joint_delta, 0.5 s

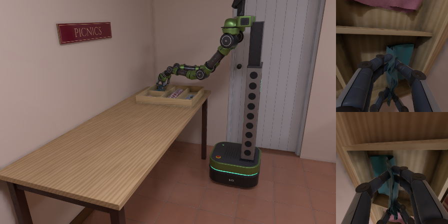R joints -14 34 63 -11 -39 -163, 789 -65 80, 31 7 -95, -95 -4 -31, 0, tips 0 -10 146, 12 7 148, -12 6 148. L joints -15 34 63 -16 -39 -158, 787 55 81, 32 -7 -95, 95 0 32, 0, tips 0 6 146, 12 -7 148, -12 -7 148. Torso joints 638. Base. Camera -236 2348 726, 36 -87 -34, -93 -37 -3

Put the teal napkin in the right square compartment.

R497492494512471498500t500519491i500485492m500484492 L499488501518471492500t500483491i500514493m500515493 B500500500
